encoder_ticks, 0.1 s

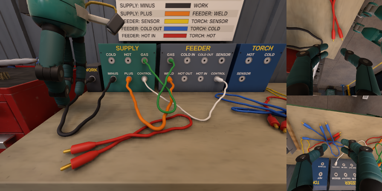R joints 113 115 -90 116 107 -83 -75, 371 -440 238, 20 4 -98, -16 99 1, 34, tips 0 -26 146, 12 25 147, -12 25 146. L joints 118 55 -96 117 108 -81 97, 373 129 146, -4 17 -99, -96 -28 -1, 31, tips 0 25 146, 12 -24 146, -12 -24 147. Torso joints 473. Base. Head 0 23. Camera 200 0 210, 92 0 -39, 0 -100 0
3329,3356,1023,3370,3264,1101,1194,34,0,-26,146,12,25,147,-12,25,146,3387,2678,953,3379,3272,1125,3149,31,0,25,146,12,-24,146,-12,-24,147,473,0,0,2048,2049,2307

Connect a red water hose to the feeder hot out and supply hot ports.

3331,3359,1026,3371,3265,1099,1193,34,0,-26,146,12,25,146,-12,25,146,3350,2652,908,3387,3210,1183,3176,31,0,25,146,12,-23,147,-12,-24,147,472,0,0,2048,2049,2307
